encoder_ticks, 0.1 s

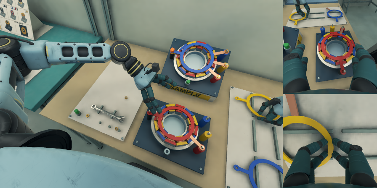R joints 88 51 -112 66 -81 68 14, 546 -393 903, 0 0 -100, -100 1 0, 7, tips 18 -11 130, 19 12 131, -19 11 131, -19 -12 131. L joints 78 60 -93 114 129 -46 23, 397 48 1031, -12 -81 -57, -99 15 0, 112, tips 18 66 131, 19 -66 131, -19 -66 131, -19 66 131. Torso joints 763. Base. Camera 120 26 1450, 51 21 -83, 38 -93 0
3053,2629,770,2804,1124,2823,2212,7,18,-11,130,19,12,131,-19,11,131,-19,-12,131,2931,2726,992,3347,3513,1520,2305,112,18,66,131,19,-66,131,-19,-66,131,-19,66,131,763,0,0,2048

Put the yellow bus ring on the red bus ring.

3065,2635,772,2813,1123,2834,2215,0,19,7,122,19,-17,114,-19,-15,115,-19,15,115,2931,2727,992,3347,3513,1520,2305,112,18,66,131,19,-66,131,-19,-66,131,-19,66,131,763,0,0,2048
